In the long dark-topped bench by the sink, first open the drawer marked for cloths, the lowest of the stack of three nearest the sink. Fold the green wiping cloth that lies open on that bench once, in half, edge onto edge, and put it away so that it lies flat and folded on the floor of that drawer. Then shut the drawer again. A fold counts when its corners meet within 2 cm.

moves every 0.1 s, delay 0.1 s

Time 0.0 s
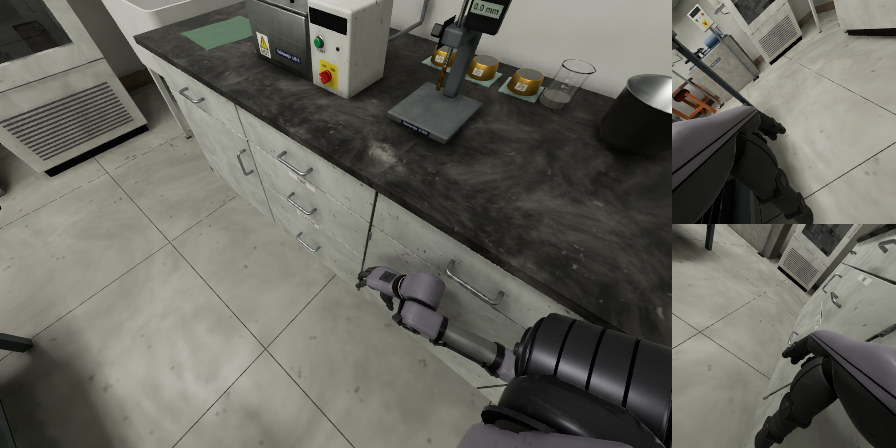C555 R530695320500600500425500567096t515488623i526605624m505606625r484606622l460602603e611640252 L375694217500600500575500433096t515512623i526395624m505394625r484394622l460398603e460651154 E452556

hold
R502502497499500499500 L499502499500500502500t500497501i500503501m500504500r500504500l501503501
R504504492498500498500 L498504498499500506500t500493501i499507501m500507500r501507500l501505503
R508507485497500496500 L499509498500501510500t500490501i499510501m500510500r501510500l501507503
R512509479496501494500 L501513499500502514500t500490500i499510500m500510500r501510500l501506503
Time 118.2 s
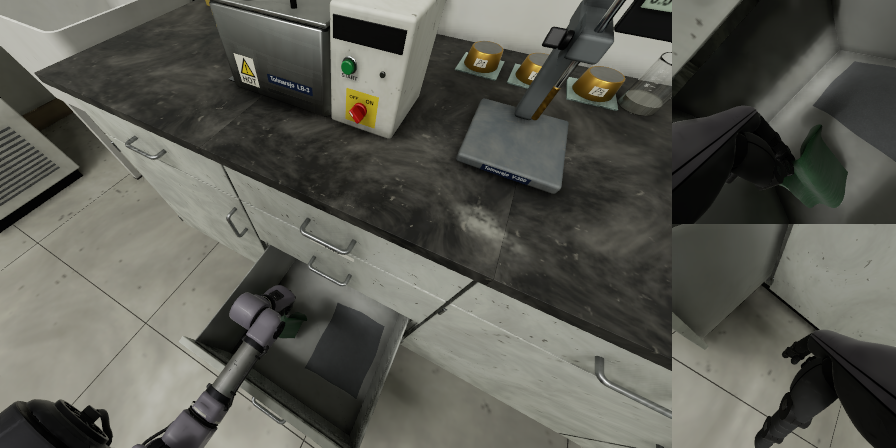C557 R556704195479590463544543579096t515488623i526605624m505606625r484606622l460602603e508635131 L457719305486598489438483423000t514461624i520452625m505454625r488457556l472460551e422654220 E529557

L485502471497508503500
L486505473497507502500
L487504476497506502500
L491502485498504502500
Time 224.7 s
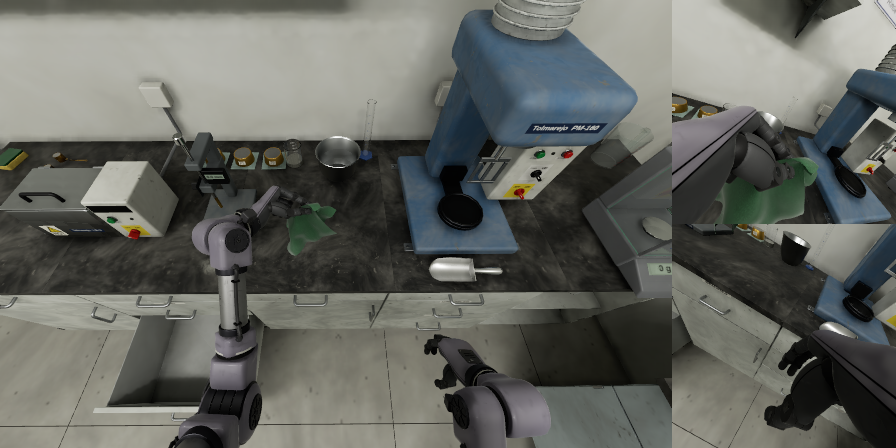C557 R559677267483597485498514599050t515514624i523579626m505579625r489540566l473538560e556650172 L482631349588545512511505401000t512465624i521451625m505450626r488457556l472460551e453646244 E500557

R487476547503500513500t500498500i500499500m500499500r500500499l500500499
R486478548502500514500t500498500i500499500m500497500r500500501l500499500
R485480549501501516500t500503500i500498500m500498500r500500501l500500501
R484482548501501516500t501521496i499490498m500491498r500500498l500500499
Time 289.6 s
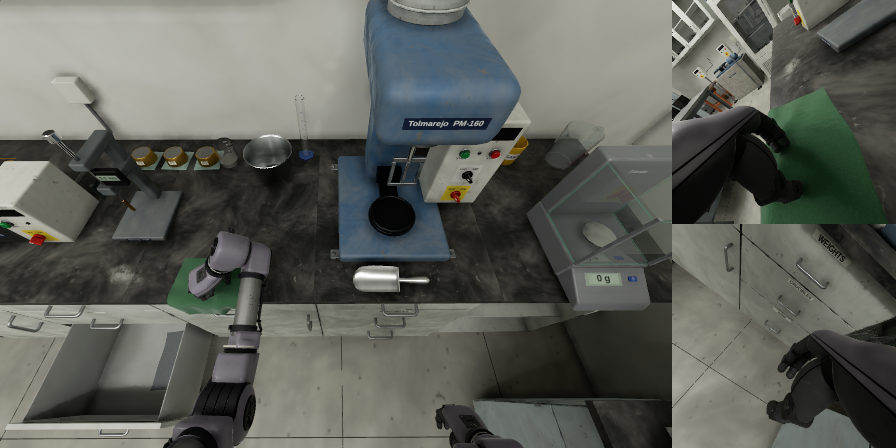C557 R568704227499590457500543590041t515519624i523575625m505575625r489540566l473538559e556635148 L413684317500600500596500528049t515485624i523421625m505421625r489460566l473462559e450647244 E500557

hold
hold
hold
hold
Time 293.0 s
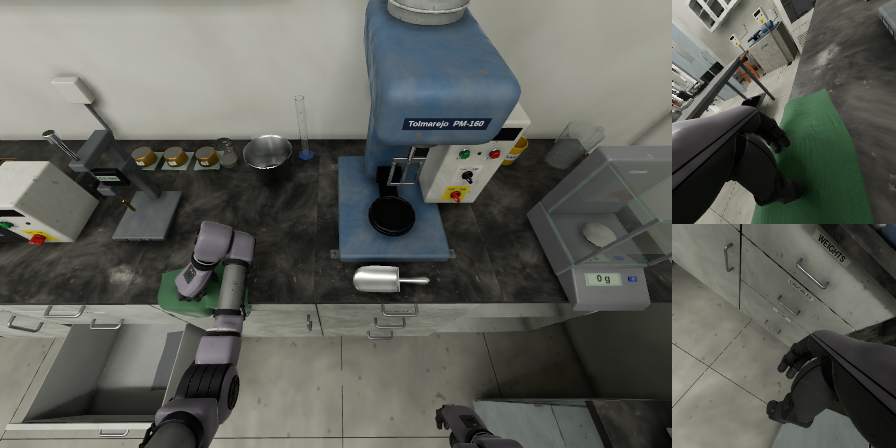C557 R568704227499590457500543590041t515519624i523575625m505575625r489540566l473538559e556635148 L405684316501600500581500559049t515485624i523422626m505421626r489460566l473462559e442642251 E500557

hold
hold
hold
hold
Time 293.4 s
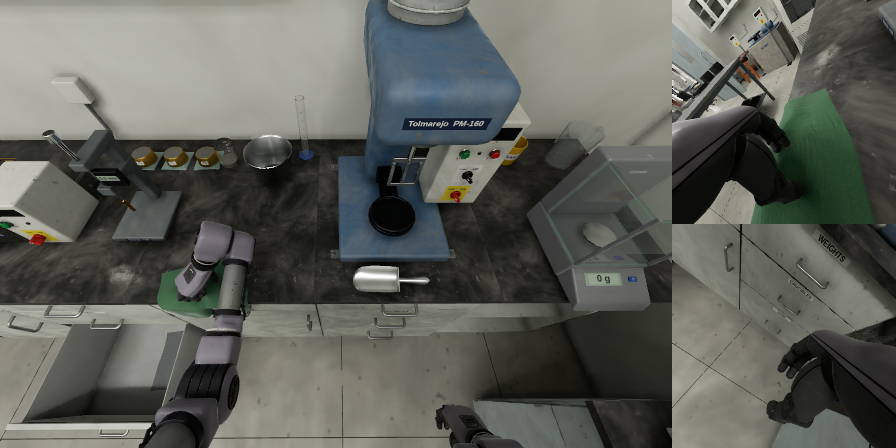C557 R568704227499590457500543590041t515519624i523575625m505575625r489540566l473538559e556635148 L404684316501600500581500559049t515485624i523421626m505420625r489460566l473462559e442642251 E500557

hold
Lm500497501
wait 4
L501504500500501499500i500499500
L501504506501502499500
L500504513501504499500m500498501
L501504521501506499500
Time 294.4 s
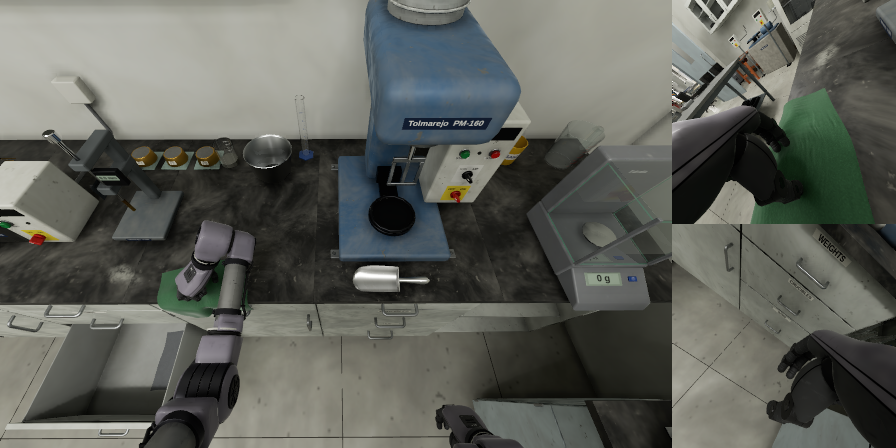C557 R568704227499590457500543590041t515519624i523575625m505575625r489540566l473538559e556635148 L405684316500600500581500558050t515485624i523420626m505419625r489460566l473462559e442642252 E500557

L502504524501507499500
L502503524501508499500m500500501
L502503522501507499500m500501501
L502503521501507499500i500501499
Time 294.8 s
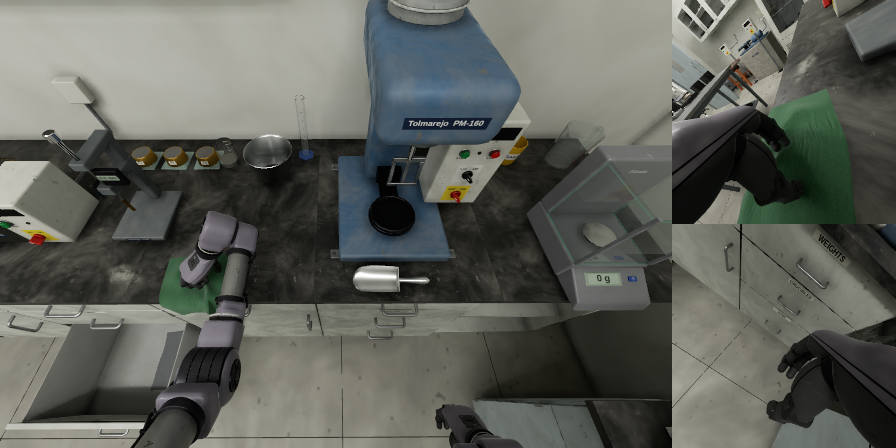C557 R568704227499590457500543590041t515519624i523575625m505575625r489540566l473538559e556635148 L405684325500600500586500551051t515485624i523420626m505419625r489460566l473462559e443637258 E500557

L503503519501508499500m500501501
L504503518501509499500m500501501
L504503517501511499500i500500501m500501501
L504503515501513499500
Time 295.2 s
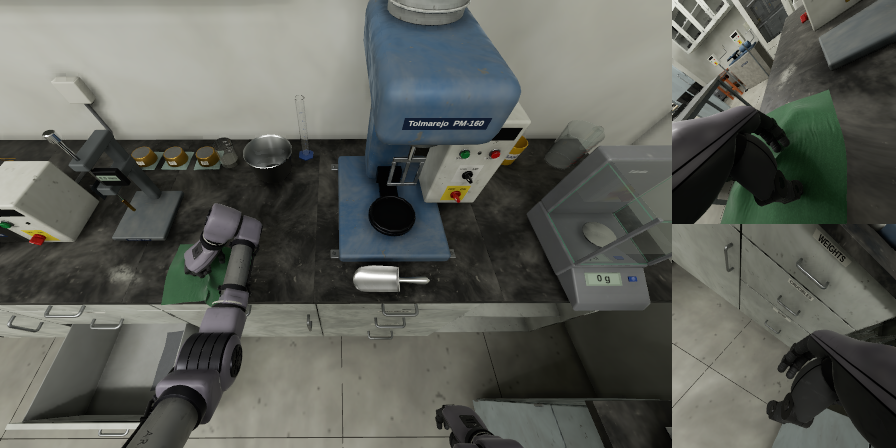C557 R568704227499590457500543590041t515519624i523575625m505575625r489540566l473538559e556635148 L405684334501600500591500541049t515485624i523421625m505420626r489460566l473462559e444633264 E500557

L505503514501514499500
L506504513501514500500
L506504512501514500500
L506504511501515499500m500499500
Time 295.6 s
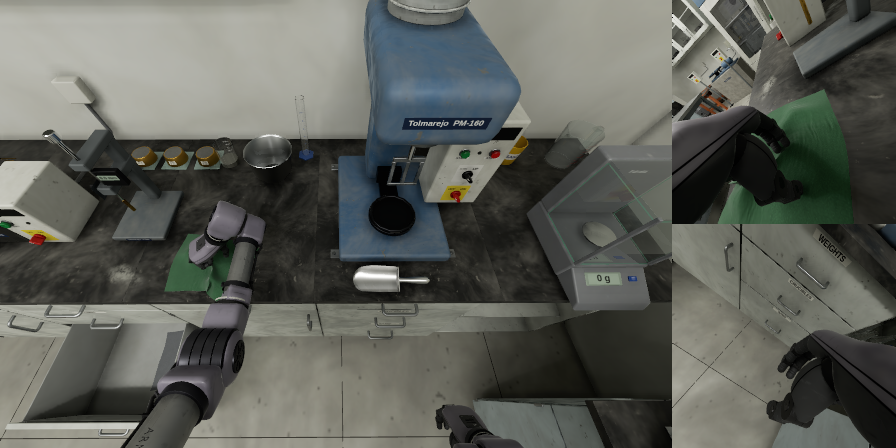C557 R568704227499590457500543590041t515519624i523575625m505575625r489540566l473538559e556635148 L407684340500600500597500524049t515485624i523421626m505422626r489460566l473462559e445631265 E500557

L506504509500515499500
L507504508500514499500
L508504508500514499500i500501499
L509504507500515499500
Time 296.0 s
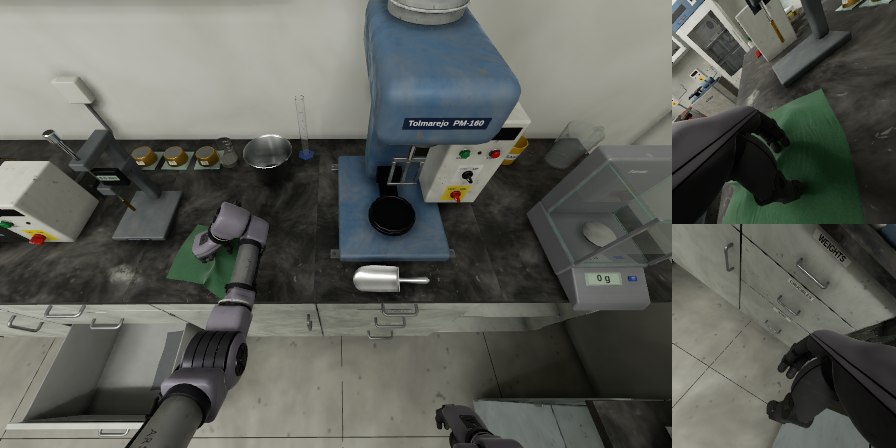C557 R568704227499590457500543590041t515519624i523575625m505575625r489540566l473538559e556635148 L409684344500600500600500504049t515485624i523421626m505421625r489460566l473462559e447633264 E500557

L510504506500515499500
L510503505501515499500
L510504505501515499500m500499501
L510504504500515499500i500500501
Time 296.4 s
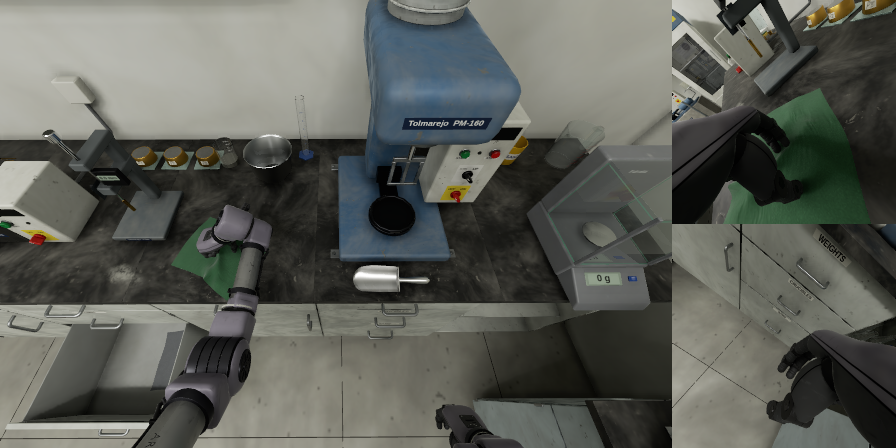C557 R568704227499590457500543590041t515519624i523575625m505575625r489540566l473538559e556635148 L412684347500600500598500483049t515485624i523422625m505422625r489460566l473462559e448635261 E500557

L511504504500515499500
L512504503500515499500
L512504502500515499500m500499501
L512505501500515499500
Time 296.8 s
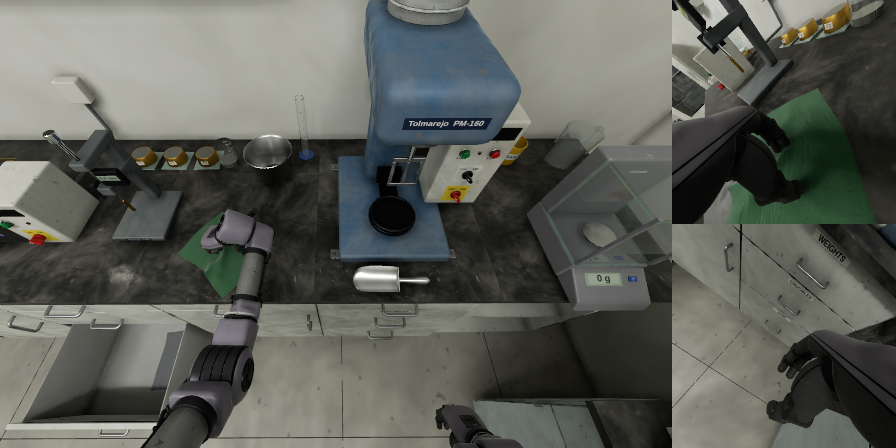C557 R568704227499590457500543590041t515519624i523575625m505575625r489540566l473538559e556635148 L416684349500600500593500463049t515485624i523421626m505421625r489460566l473462559e449638258 E500557

L513505501500515499500
L514505501499515499500
L514505500499515499500
L514504500499515499500
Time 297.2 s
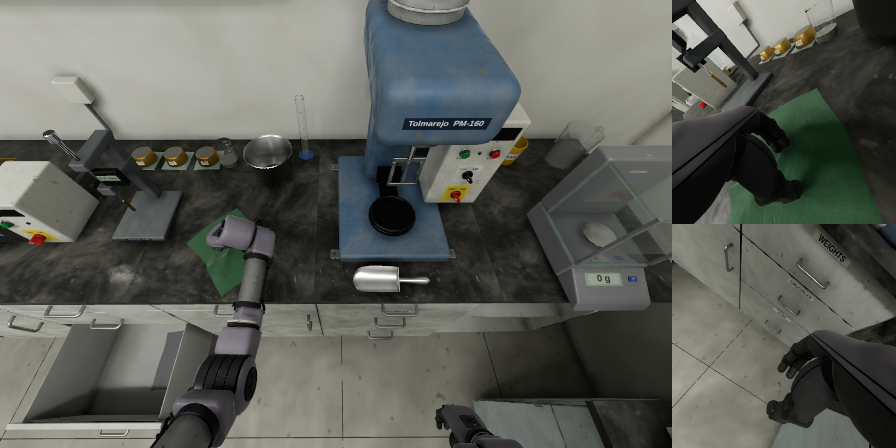C557 R568704227499590457500543590041t515519624i523575625m505575625r489540566l473538559e556635148 L421684350500600501583500444049t515485624i523421626m505421625r489460566l473462559e451640255 E500557

L514505500500515499500
L515505500500515499500
L515505499499515499500i500501499
L516505499499515499500
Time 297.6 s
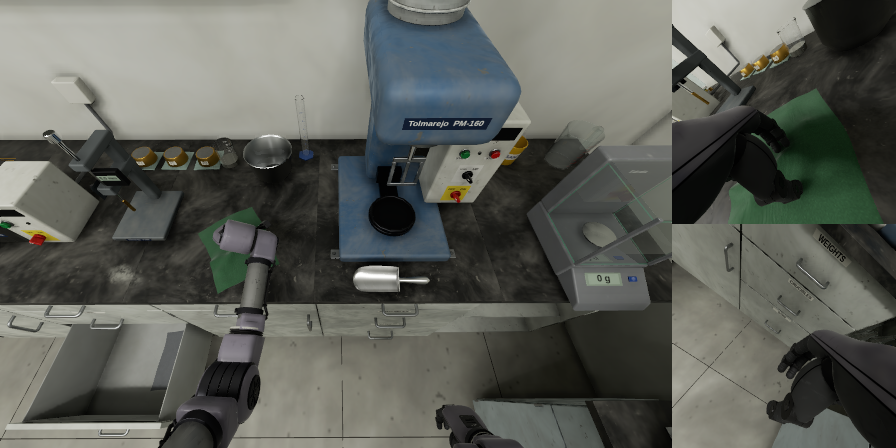C557 R568704227499590457500543590041t515519624i523575625m505575625r489540566l473538559e556635148 L426684351500600501569501428049t515485624i523421626m505421625r489460566l473462559e452642251 E500557

L516505499499514499500
L516504499499514499500i500499500
L516505500499515499500i500499501
L515505499499514499500
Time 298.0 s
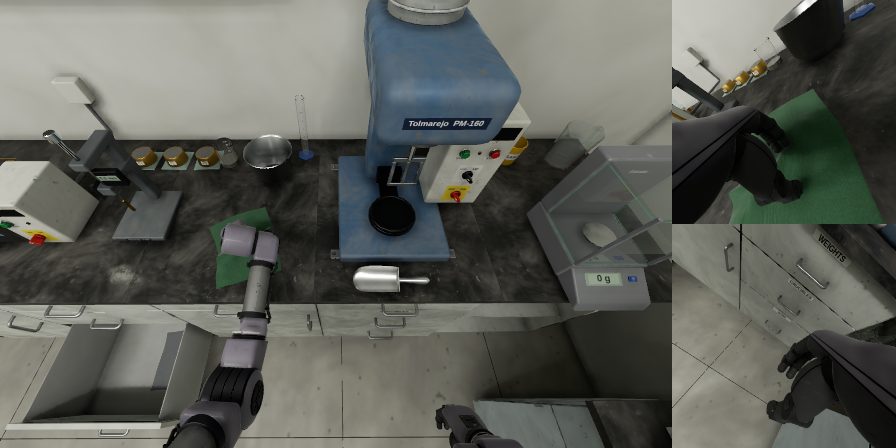C557 R568704227499590457500543590041t515519624i523575625m505575625r489540566l473538559e556635148 L432684351500600500553500415049t515485624i523422625m505421625r489460566l473462559e454643249 E500557

L514505499499513499500
L512504499500511499500
L509504498499507499500
L505504498499503499500
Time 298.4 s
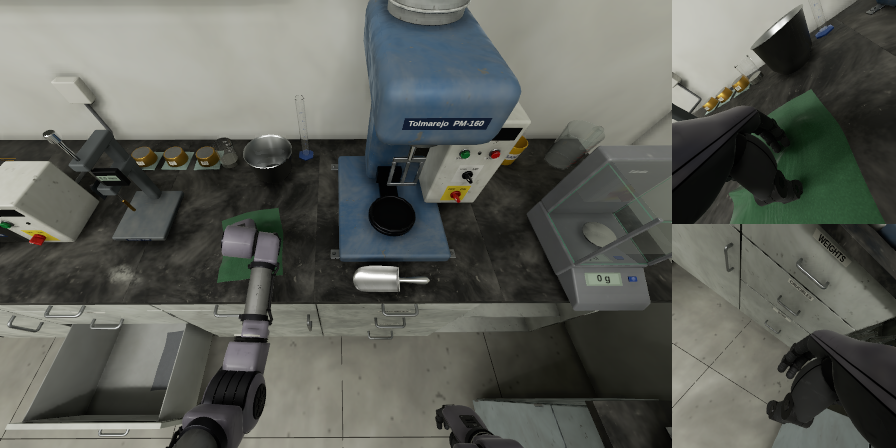C557 R568704227499590457500543590041t515519624i523575625m505575625r489540566l473538559e556635148 L437684352500600501537501407049t515485624i523421626m505421625r489460566l473462559e455644248 E500557

hold
hold
L500489499499501499500i500501499
L499477499499502499500
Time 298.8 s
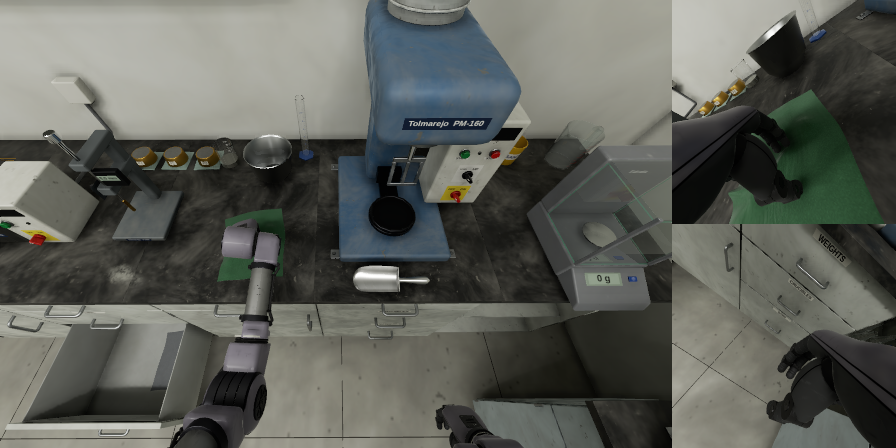C557 R568704227499590457500543590041t515519624i523575625m505575625r489540566l473538559e556635148 L438684352500600501534501406049t515485624i523421626m505421625r489460566l473462559e455644248 E500557

L495470501500507500500
L492471502499512500500i500499500m500501499
L491475501499514500500i500499501
L493481501499511500500
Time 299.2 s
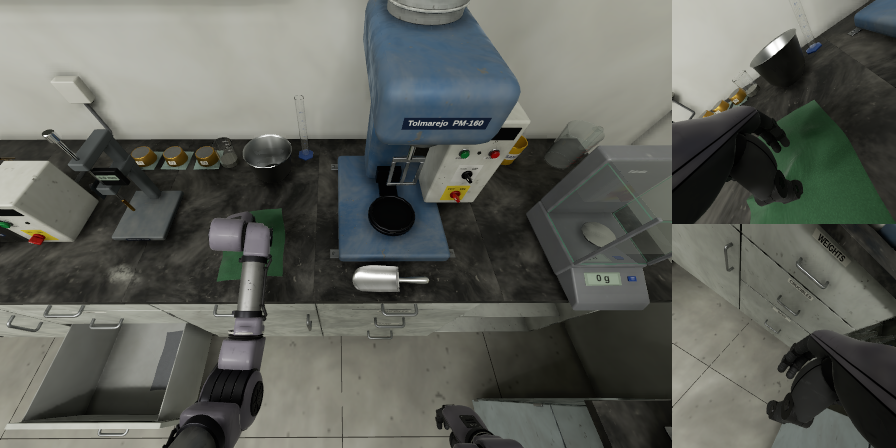C557 R568703227499590457500543590041t515519624i523575625m505575625r489540566l473538559e556635148 L436674352501600500525500403049t515485624i523422625m505421626r489460566l473462559e452643250 E500557

L497491500500506500500
L499497500500502500500
L500500500
hold
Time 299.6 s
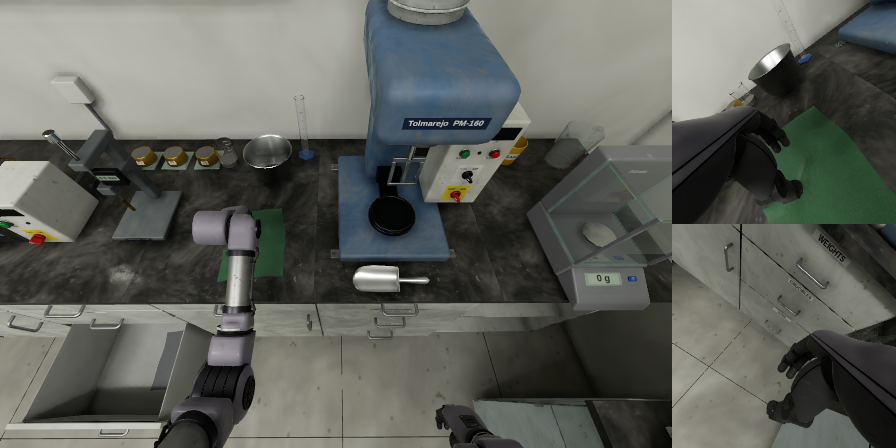C557 R568704227499590457500543590041t515519624i523575625m505575625r489540566l473538559e556635148 L435669352501600499515499401049t515485624i523421626m505421625r489460566l473462559e449642252 E500557

hold
hold
L498511500500501500500
L495522500
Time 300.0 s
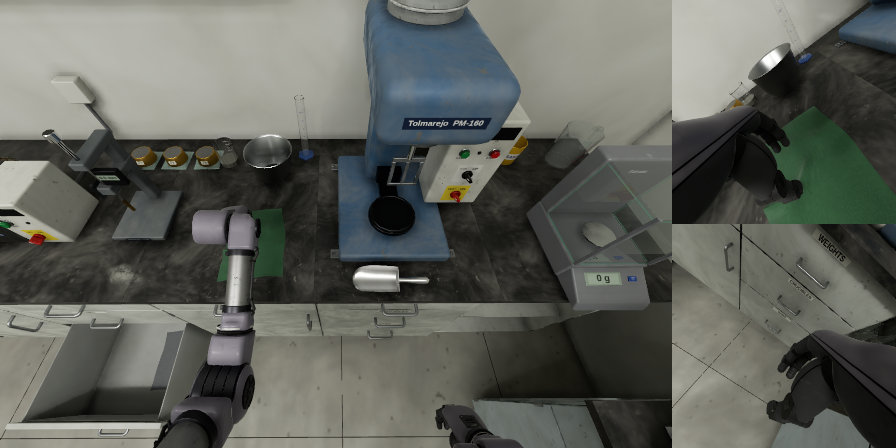C557 R568704227499590457500543590041t515519624i523575625m505575625r489540566l473538559e556635148 L435669352501600499515499401049t515485624i523421626m505421625r489460566l473462559e449642252 E500557

L493529499500501500500
L495527499501501500500
L498523500
L499517500
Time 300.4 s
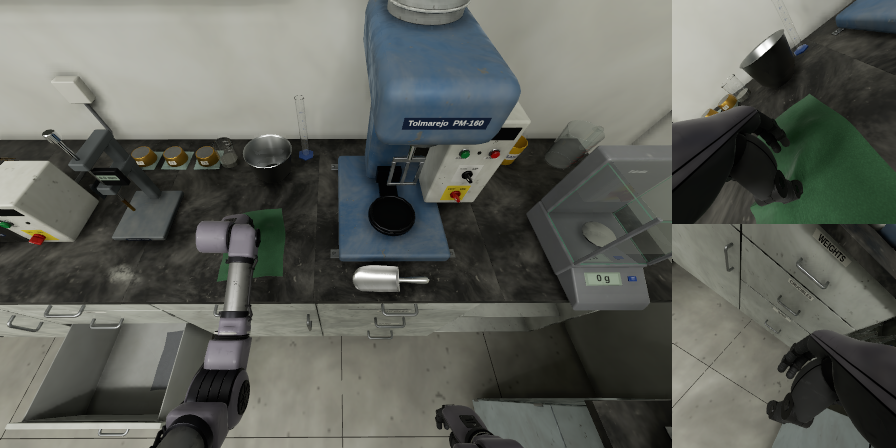C557 R568704227499590457500543590041t515519624i523575625m505575625r489540566l473538559e556635148 L432680352500600500513499401049t515485624i523421626m505421625r489460566l473462559e447643250 E500557

L500510500
L500504500
hold
hold
L500500500
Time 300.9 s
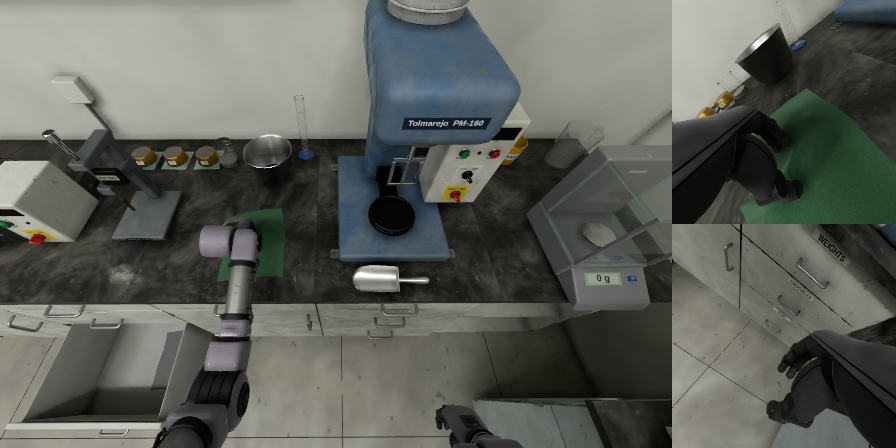C557 R568704227499590457500543590041t515519624i523575625m505575625r489540566l473538559e556635148 L432683352500600500513500401049t515485624i523421626m505421625r489460566l473462559e447644249 E500557

L500502500
L500505500
L500506500
L500506499
L500507498i500499500
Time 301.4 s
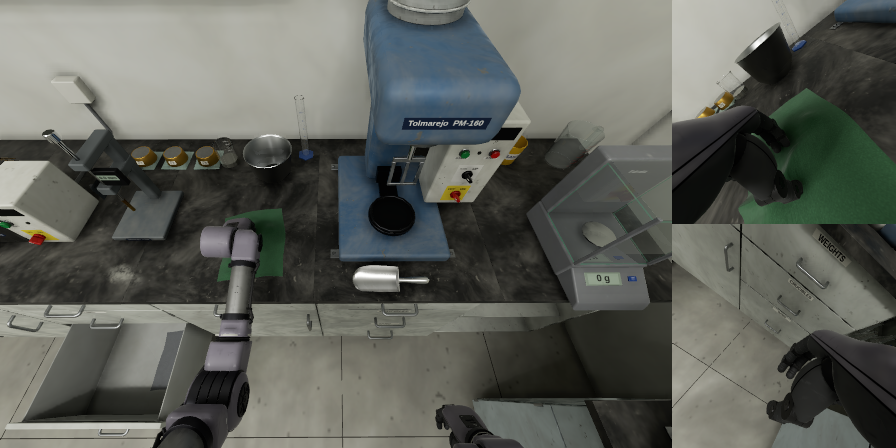C557 R568704227499590457500543590041t515519624i523575625m505575625r489540566l473538559e556635148 L432684353500600501513500401049t515486624i523422626m505422625r489460566l473462559e447644249 E500557

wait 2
L500506498t500498500i500498500
Lm500499501
L500506497499500501500
Li500498500
Lt499498500i500498500
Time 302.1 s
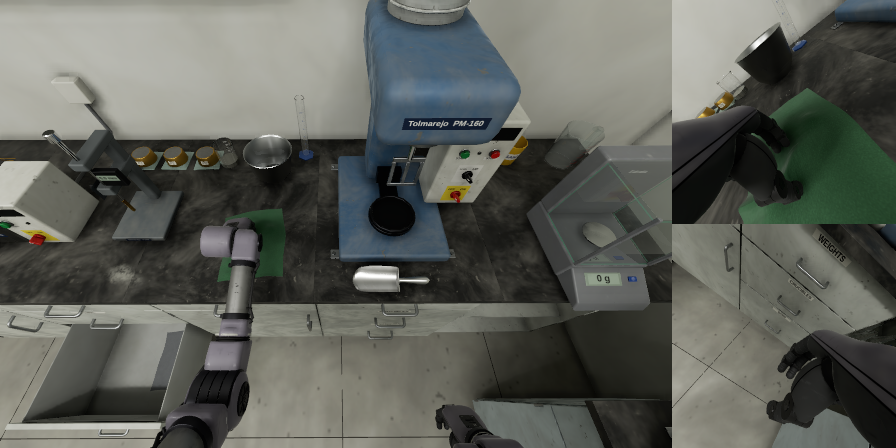C557 R568704227499590457500543590041t515519624i523575625m505575625r489540566l473538559e556635148 L432684353500600500513500401049t515486624i523422625m505422625r489460566l473462559e447644249 E500557

Lt500497500i500501500m500501500
Lt500495500i500504500m500505500
Lt500495500i500505500
Lt500495500i500505500m500505500
Lt500496500i500505500m500505500
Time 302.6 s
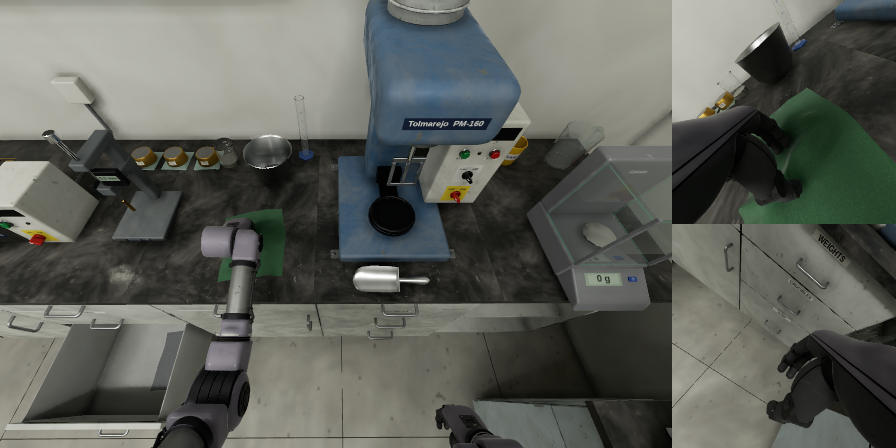C557 R568704227499590457500543590041t515519624i523575625m505575625r489540566l473538559e556635148 L432684353499600500513500401044t515484624i523424625m505425625r489460566l473462559e447644249 E500557

Lt500496500
Lt500496500i500504500m500504500
Lt500495500i500504500m500504500
L501505498i500504500m500504500
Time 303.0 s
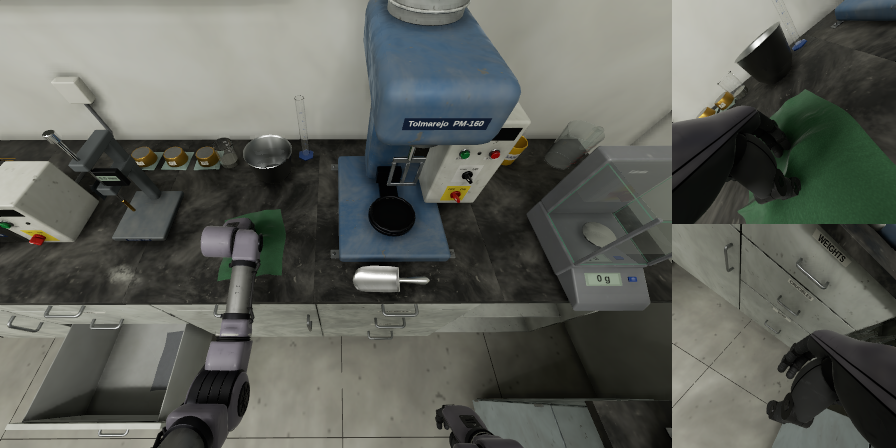C557 R568704227499590457500543590041t515519624i523575625m505575625r489540566l473538559e556635148 L432684353500600500513500401036t514481624i523428625m505431625r489460566l473462559e447644249 E500557

Lt501495500i500504500m500504500
L501506498t501495500i500504500m500504500
Lt501495500i500504500m500504500
L501506497t501495500i500504500m500505500
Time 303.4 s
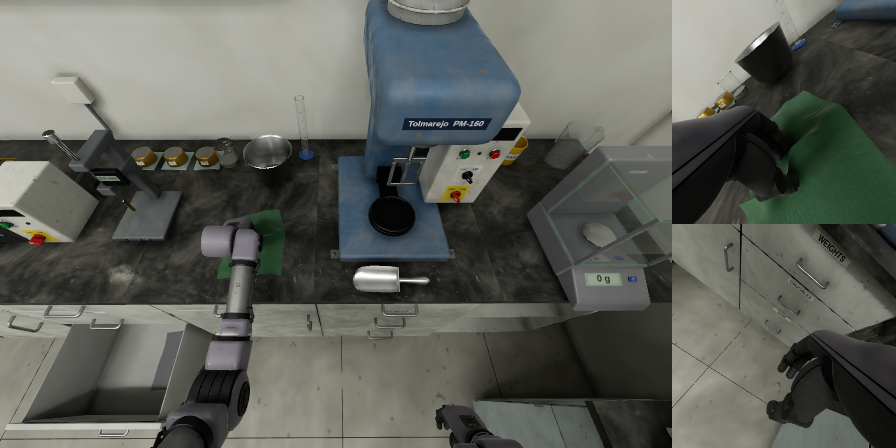C557 R568704227499590457500543590041t515519624i523575625m505575625r489540566l473538559e556635148 L432684353500600500513500401028t514477624i522433625m505436625r489460566l473462559e447644249 E500557

Lt501495500i500504500m500505500
Lt500495500i500504500m500505500
L501505498t500494500i500504500m500505500
Lt500494500i500504500m500505500
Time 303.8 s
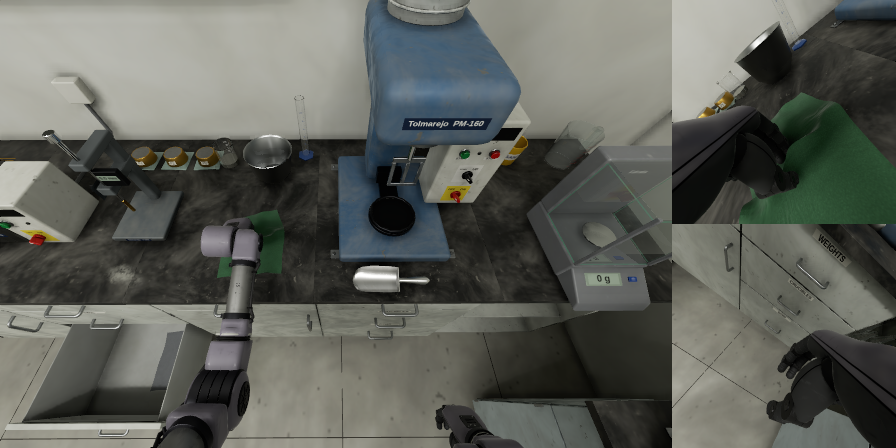C557 R568704227499590457500543590041t515519624i523575625m505575625r489540566l473538559e556635148 L432684353499600500513500401019t515473625i522437625m505441625r489460566l473462559e447644249 E500557

Lt501494500i500504500m500505500
Lt501494500i500504500m500505500
Lt501493500i500504500m500505500
L501506498t501493499i500505500m500505500
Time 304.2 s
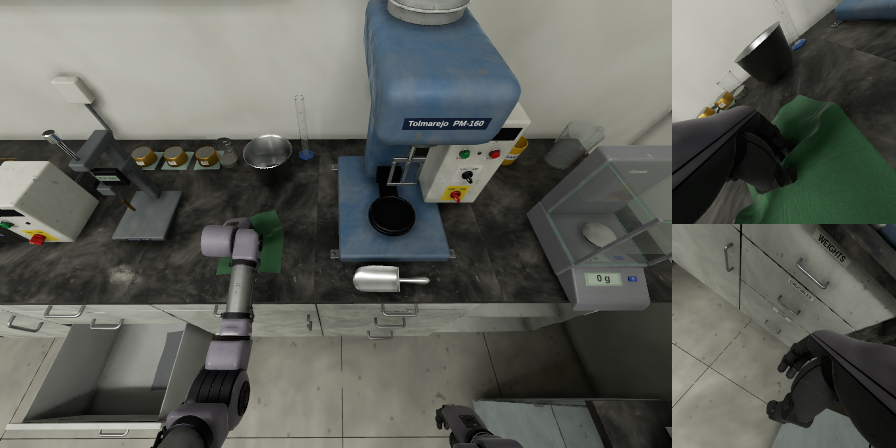C557 R568704227499590457500543590041t515519624i523575625m505575625r489540566l473538559e556635148 L432684353499600500513500401009t514469625i521442625m505447625r489460566l473462559e447644249 E500557

Lt501497499i500505500m500505500
L501506497i499506500
Li499507499m500501499
Li499507498
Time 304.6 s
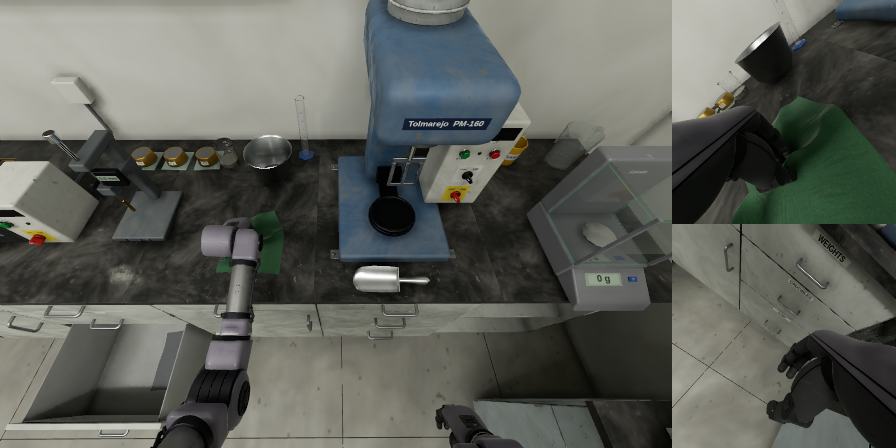C557 R568704227499590457500543590041t515519624i523575625m505575625r489540566l473538559e556635148 L432684353499600500513500401005t514469625i521446626m505452626r489460566l473462559e447644249 E500557

Lt502479494i499510496m500509495r500500498l500500499
Lt504464484i499517491m500517490r500500497l500500497
Lt507454475i498523488m500522486r500500497
Lr500500497l500500498
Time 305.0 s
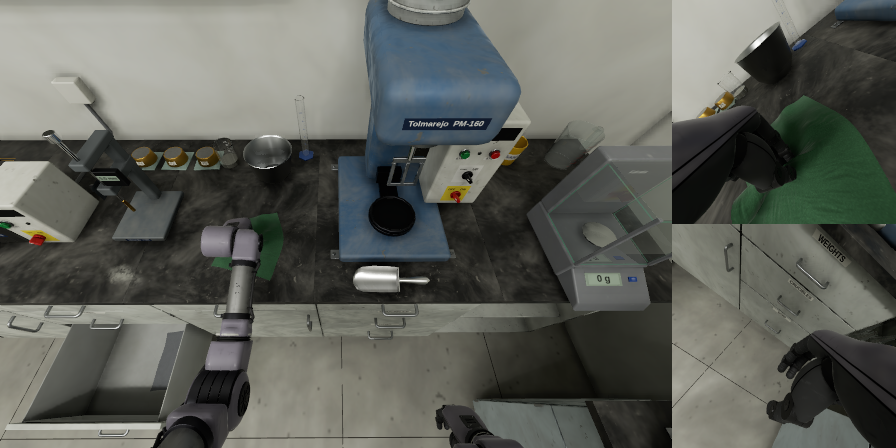C557 R568704227499590457500543590041t515519624i523575625m505575625r489540566l473538559e556635148 L432684353499600500513500401000t514466625i521449625m505453625r489460564l473462558e447644249 E500557

Lr500500497l500500498
Lt508456475i498523488r500500497l500500498
Lr500500497l500500498
Li498524488r500499497l500499498
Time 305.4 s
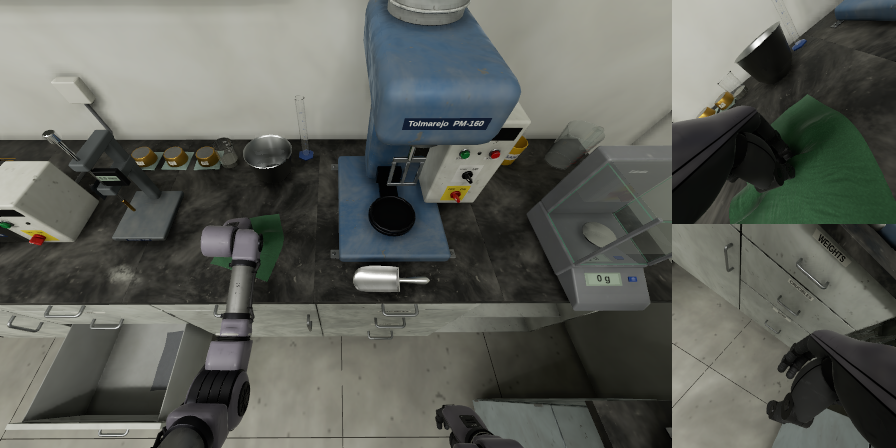C557 R568704227499590457500543590041t515519624i523575625m505575625r489540566l473538559e556635148 L432684353499600500513500401000t513465624i521449625m505453625r489460561l473462555e447644249 E500557

Ll500499498
Lr500499498l500499498
Lt508455475r500499498l500499498
hold
Lr500499499l500499499
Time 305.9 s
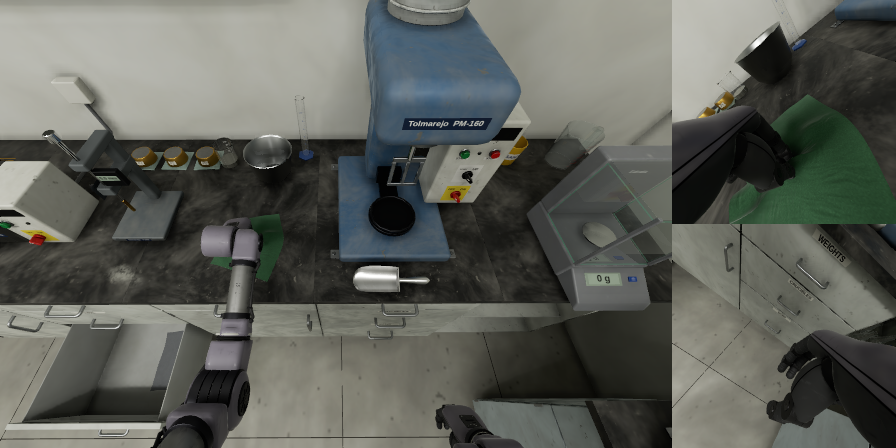C557 R568704227499590457500543590041t515519624i523575625m505575625r489540566l473538559e556635148 L432684353499600500513500401000t513465624i521450626m505453625r488458556l472461552e447644249 E500557

hold
Lr500499500
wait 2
L501493498501501499500
L501485497501502498500
L500479498502503497500i498524488
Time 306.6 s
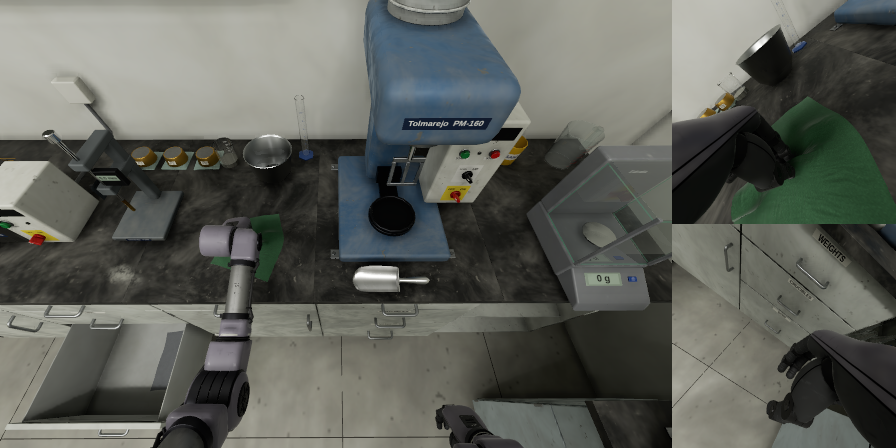C557 R568704227499590457500543590041t515519624i523575625m505575625r489540566l473538559e556635148 L432682352500600501512501401000t513465624i521450625m505453625r488457556l472460551e447644249 E500557

L499476499503503497500
L499475500503502498500
L500479500502502498500t508454474
L501487500
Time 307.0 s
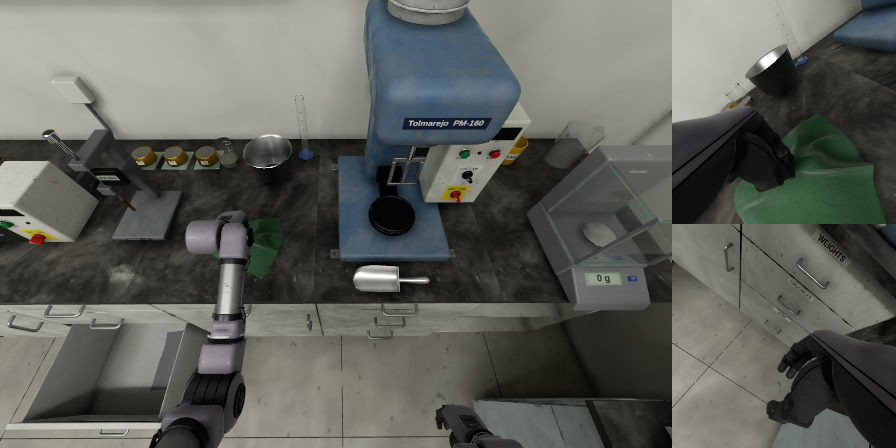C557 R568703227499590457500543590041t515519624i523575625m505575625r489540566l473538559e556635148 L432672352504600504509504400000t513466625i521451625m505453625r488457556l472460551e445644248 E500557

L500495500
L500499500
hold
hold
hold
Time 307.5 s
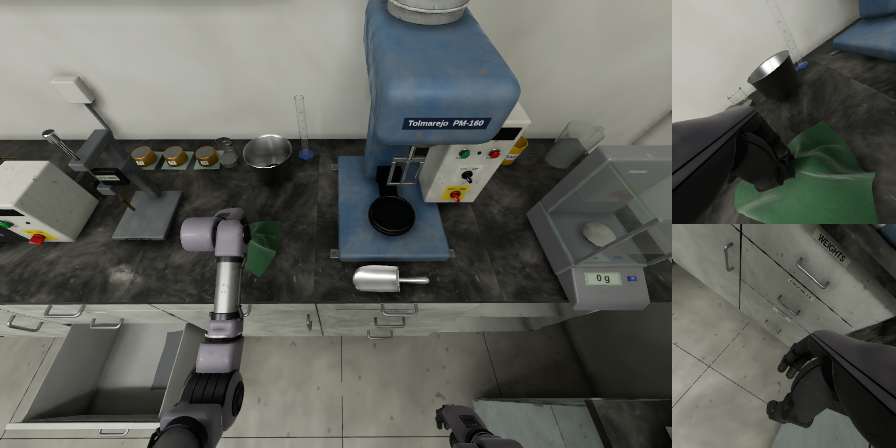C557 R568704227499590457500543590041t515519624i523575625m505575625r489540566l473538559e556635148 L432670352505600505508504400000t513466624i521452625m505453625r488457556l472460551e444644249 E500557

hold
L500511501498501502500
L500522502497502503500i498523488
L501526502497502503500
L500524501497502503500
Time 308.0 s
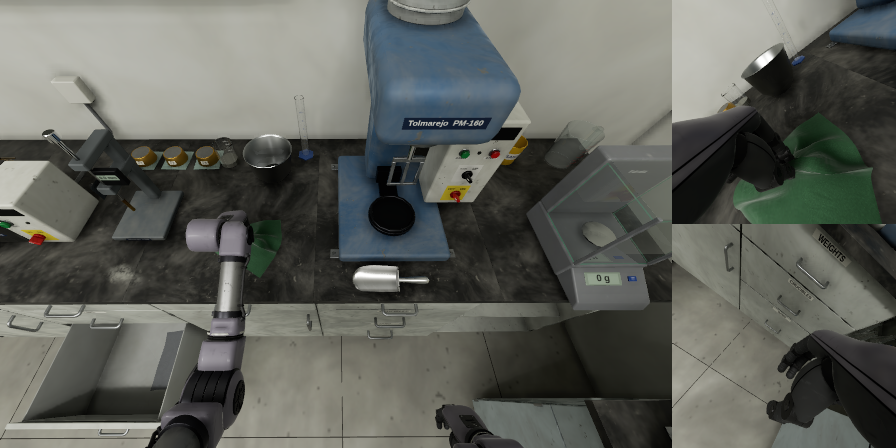C557 R568704227499590457500543590041t515519624i523575625m505575625r489540566l473538559e556635148 L432676352502600502506502400000t513466624i521452625m505453625r488457556l472460551e444644249 E500557

L500520501
L500516501m500521485
L500509500
hold
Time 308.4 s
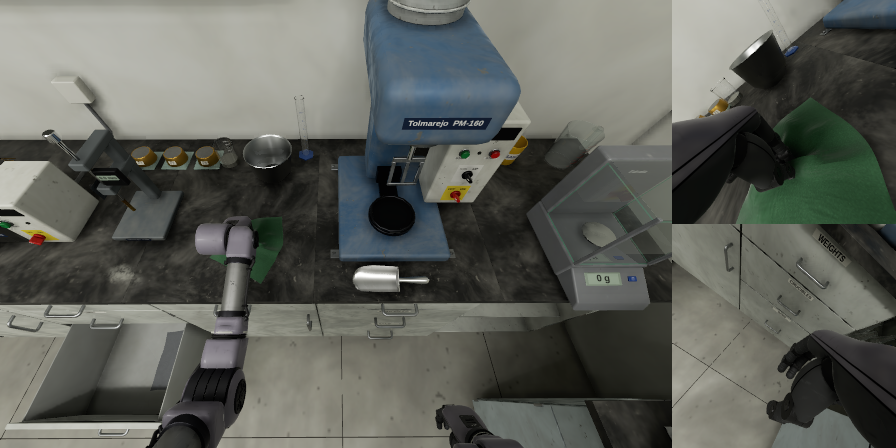C557 R568704227499590457500543590041t515519624i523575625m505575625r489540566l473538559e556635148 L432683353500600500505500400000t513465624i521451625m505453625r488457556l472460551e445643250 E500557

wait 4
L500504498
hold
hold
hold
Lt507460479i499518491m500516489
Lt503485495i501492502m500493499r500502504l500501504
Lt502519501i503468502m500471501r500503507l500501506
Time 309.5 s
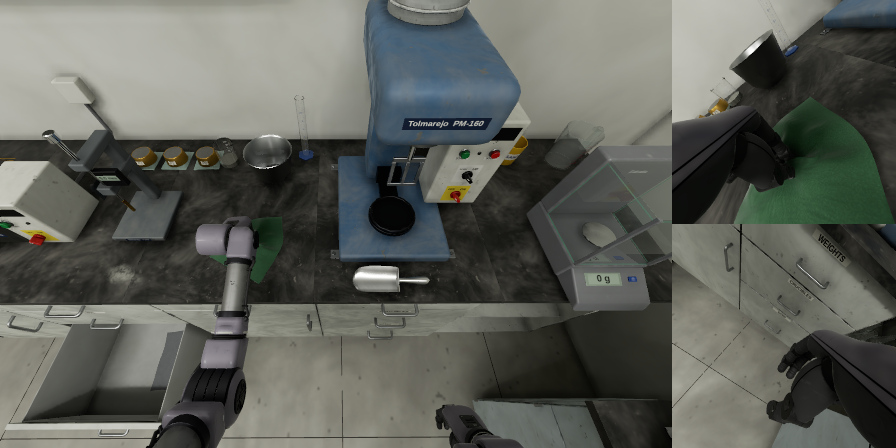C557 R568704227499590457500543590041t515519624i523575625m505575625r489540566l473538559e556635148 L432683353500600500505500400000t513465624i521450625m505453625r488457556l472460551e445643250 E500557

Lt502533500i503466500m500460501r500501506l501502507
Lt501537501i503470498m500467500r500500506l500501505
Lt500519499i503475495r500500504l500501503
Li502482495m500493499
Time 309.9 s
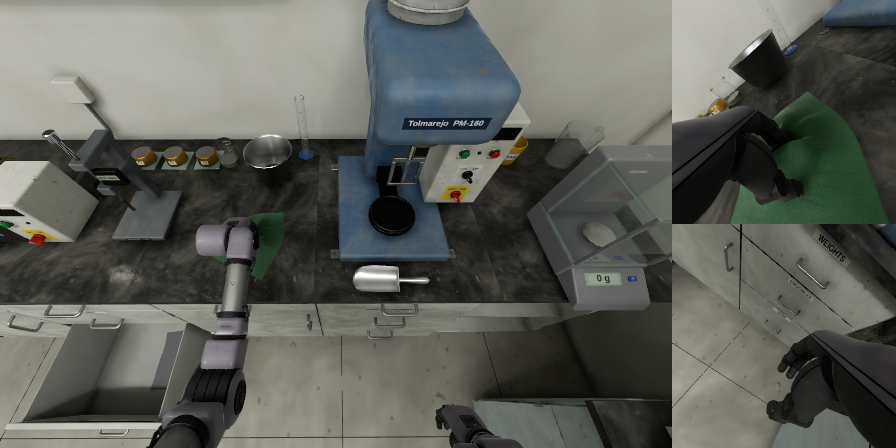C557 R568704227499590457500543590041t515519624i523575625m505575625r489540566l473538559e556635148 L432684353500600500505500400061t515492625i524417626m505415626r489459563l473462558e445644249 E500557

Lt499500500i500496500m500496500
Li499505502m500497500
L500501500t500499500i499507502
L500502500
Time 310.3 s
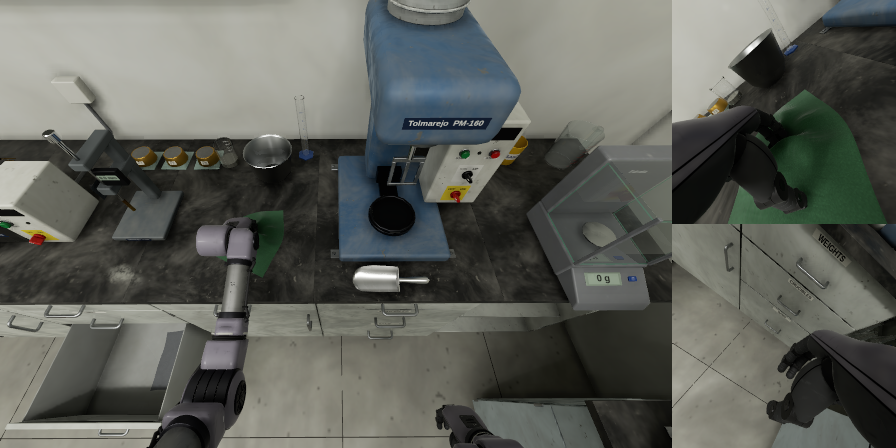C557 R568704227499590457500543590041t515519624i523575625m505575625r489540566l473538559e556635148 L432684353500600500505500400076t515497625i525405624m505408625r489460566l473463560e445644249 E500557

hold
L500503500m500499500
Lm500500501
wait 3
L501503498500500500500
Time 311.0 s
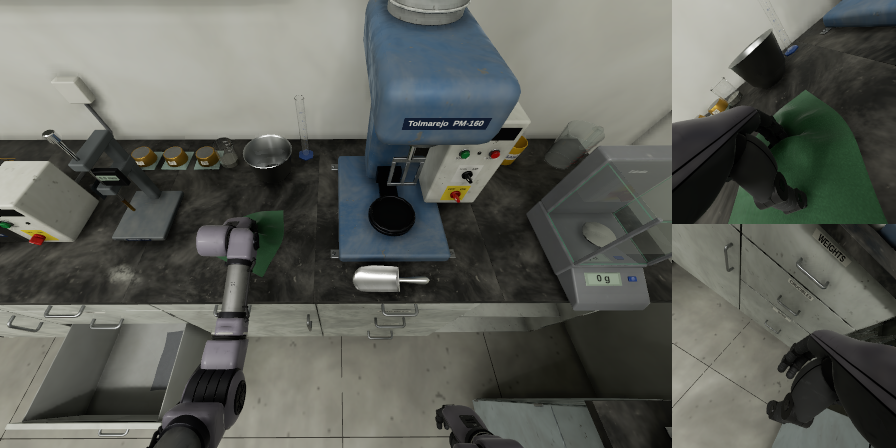C557 R568704227499590457500543590041t515519624i523575625m505575625r489540566l473538559e556635148 L432684353500600500505500400073t515497624i525409625m505409625r489460566l473463560e445644249 E500557

L501504498501500500500
L500505498501500500500
hold
hold
L500506498
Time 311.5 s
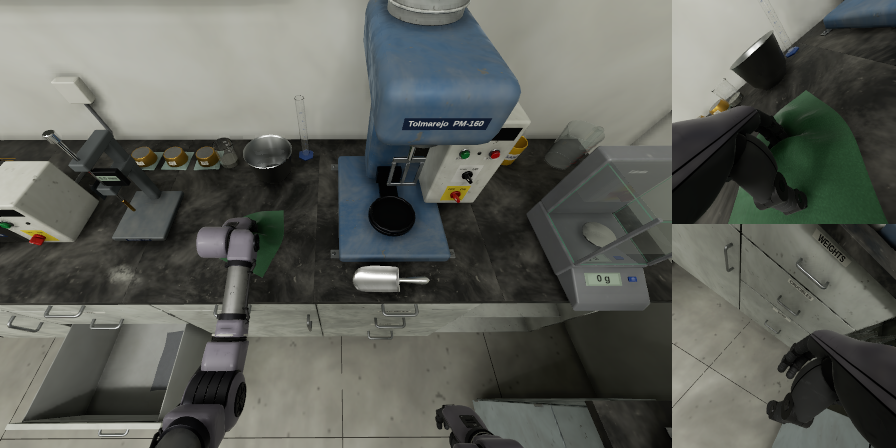C557 R568704227499590457500543590041t515519624i523575625m505575625r489540566l473538559e556635148 L432684353500600502505502400074t515498624i525409625m505408626r489460566l473463560e445644249 E500557

Lm500501500
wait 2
Lt500501501i500497501m500497500
Lt500506501i501494501m500492500
Lt501511499i501492500m500487499
Lt501514497i501492499m500489499
